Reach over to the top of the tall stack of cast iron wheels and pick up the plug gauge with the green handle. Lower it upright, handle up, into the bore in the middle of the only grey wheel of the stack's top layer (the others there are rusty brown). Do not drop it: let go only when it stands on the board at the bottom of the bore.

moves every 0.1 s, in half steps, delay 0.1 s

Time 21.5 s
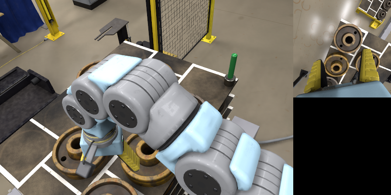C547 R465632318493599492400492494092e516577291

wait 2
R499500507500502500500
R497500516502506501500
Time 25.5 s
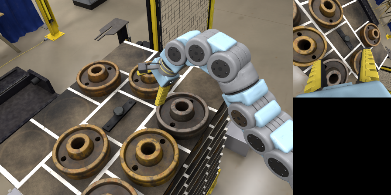C547 R492648401448583522462455580092e557623349

R577510560489528520500
R580506557488528518500
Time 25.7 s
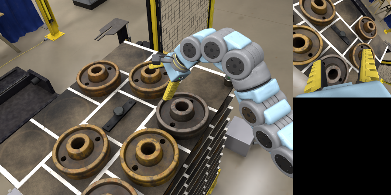C547 R500649407445580525474456586092e566627353

R581504555488528518500
R584506555488530518500
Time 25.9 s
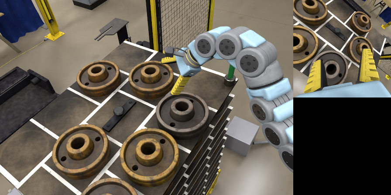C547 R510649414442577527487458590092e575630357

R587506552488530518500
R585502551489528517500
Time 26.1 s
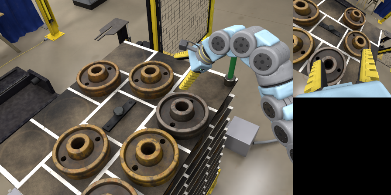C547 R519650419440574530501463593092e583633359

R585502551489528517500
R588502550491530518500
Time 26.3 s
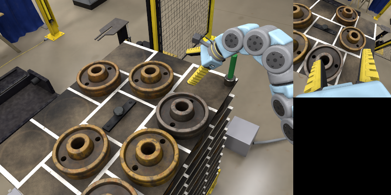C547 R529650425439572534513467593092e591635361

R592504549491530518500
R590504547488530518500
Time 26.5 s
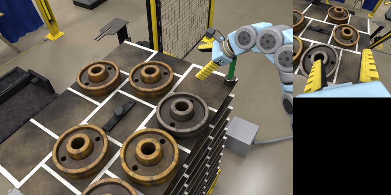C547 R539650430439569538526472592092e599637362

R589502549488530518500
R588502548491530518500
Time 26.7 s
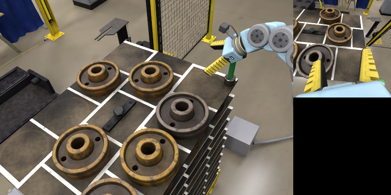C547 R549651436438566542539479590092e607638364

R592502546492530517500
R592502546491528518500
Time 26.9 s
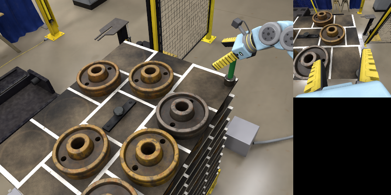C547 R559651441439564547550485585092e614640364

R592502546491530518500
R583502541492528517500
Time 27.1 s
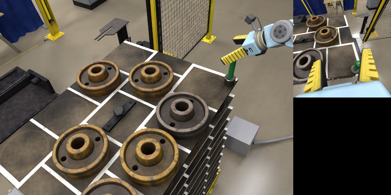C547 R570651446440562551560492579092e620640365

R567504531493522512500
R548502523495516509500
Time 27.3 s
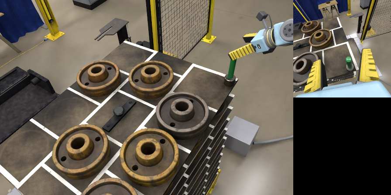C547 R578652450442560554567498574092e625640365

R520500511499508504500
hold
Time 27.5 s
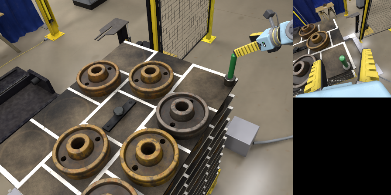C547 R580652451442560556570500572092e626640365

hold
hold
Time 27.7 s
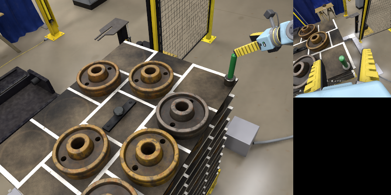C547 R580652451442559556570500572092e626640365

R487524500
R477552500500500500473
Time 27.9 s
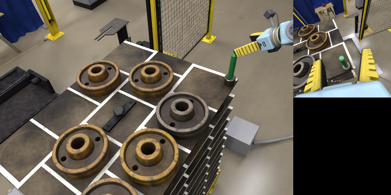C547 R579654451442559556570500572092e625642365

R475570503
R480572509501500498460
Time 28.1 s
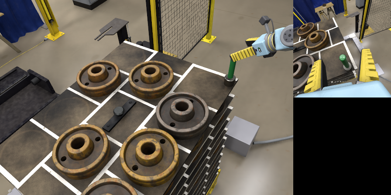C547 R576661452442560556570500572076e623646364

R486566511501500498470
R490552510
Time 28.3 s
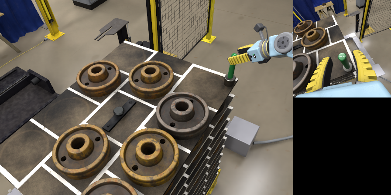C547 R575668453442560556569500572047e621649364

R495528503
hold
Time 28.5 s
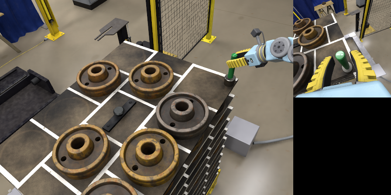C547 R574672454442560556569500572047e620651364

R500502500
R499502502500500500460
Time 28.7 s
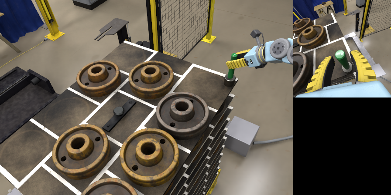C547 R574672454443560556570499572047e620651364

R500502500500500500460
R500500500500500500463
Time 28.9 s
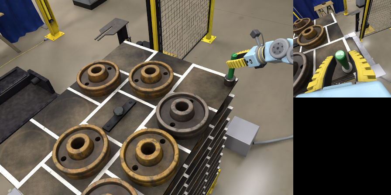C547 R574672454443560556570499572022e620651364

hold
R498502499
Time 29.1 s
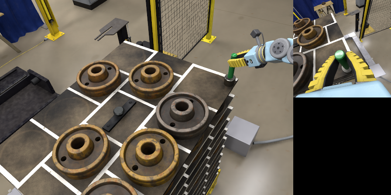C547 R574672454443560556570499572020e620651364

hold
hold
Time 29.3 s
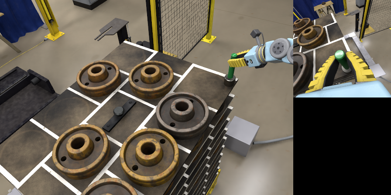C547 R574672454443560556570499572019e620651364

R498482499
R497456500
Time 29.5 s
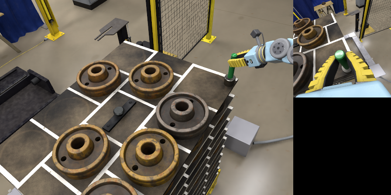C547 R574671453443560556569500572019e620651364

R496422505
R497400500
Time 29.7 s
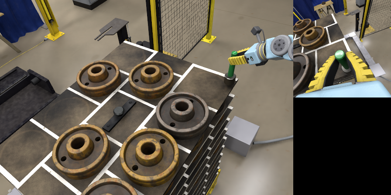C547 R574664453443560556570500572019e620646365

R483398486
R462408474502498501500
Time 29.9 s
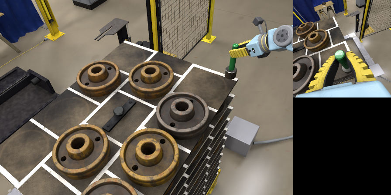C547 R572653452443560556570499572019e619640366

R438442455502492501500
R424468444506488499500
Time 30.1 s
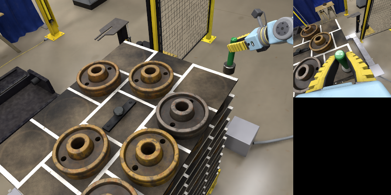C547 R566647447442560555568499573019e616638365

R419488437504486498500
R417490438504482498500
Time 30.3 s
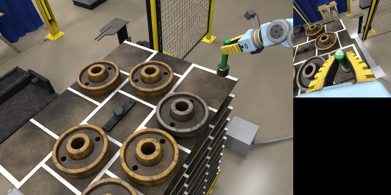C547 R557646440440560553565497576019e612640362

R418492439504478498500
R421492436506478499500
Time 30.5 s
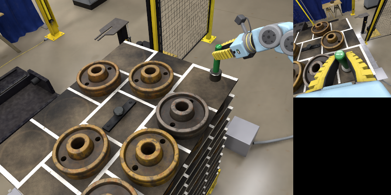C547 R548646433437561549559495581019e608642360

R419492435506478499500
R419496432506478499500
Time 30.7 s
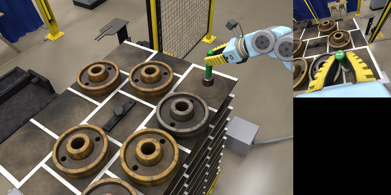C547 R539646426434560545552493585019e603643358

R420492433507480498500
R420492433506482499500
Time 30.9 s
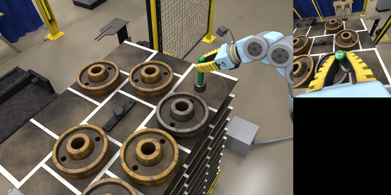C547 R530646418432560542545490589019e598645355

R424494438504486501500
R432502445503490500500
